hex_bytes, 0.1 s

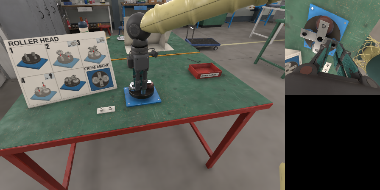R -11 340 487, 0 100 0, 28 0 -96, 19. Camera 1264, 0 64 77, 100 0 0

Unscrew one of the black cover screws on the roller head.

8037D88027FE7FDAC8D4C
